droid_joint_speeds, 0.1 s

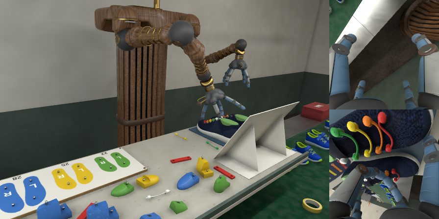R joints 3 99 -121 123 46 -58 15, 490 192 91, 36 32 -87, -57 82 7, 0, tips 0 -8 163, 131 0 168, 0 9 163, -131 0 169. L joints -56 -66 102 135 80 -115 97, 267 605 220, 0 0 -100, 0 -100 0, 195, tips 0 110 179, 110 0 179, 0 -110 179, -110 0 179. Torso joints 494. Base. Camera 1336 -947 557, -74 60 -31, 62 79 4

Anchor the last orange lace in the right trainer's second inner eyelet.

[0.00, 0.00, 0.01, -0.02, 0.02, 0.01, -0.02, 1.00, 0.000, 0.000, 0.000, 0.000, 0.000, 0.000, 0.000, 0.000, 0.000, 0.000, 0.000, 0.000, 0.00, 0.00, 0.00, 0.00, 0.00, 0.00, 0.00, 0.00, 0.000, 0.000, 0.000, 0.000, 0.000, 0.000, 0.000, 0.000, 0.000, 0.000, 0.000, 0.000, 0.000, 0.000, 0.000, 0.00]
